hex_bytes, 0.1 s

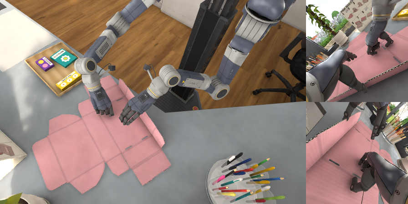R -133 805 422, -1 100 1, 56 1 -83, 28, tips 16 17 107, 16 76 107, 6 44 74, -10 40 66, -21 39 60. L -5 730 372, -16 98 -12, 80 20 57, 96, tips 15 13 122, 21 -105 125, 4 -106 125, -13 -107 121, -28 -105 102. Base. Camera 1554, 10 86 51, 99 -11 0

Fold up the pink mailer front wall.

800800800800800800B118008008008008008008008008008008008008008008007FD7B880A800800800000800800800800800800800800800800800800800800800800800800
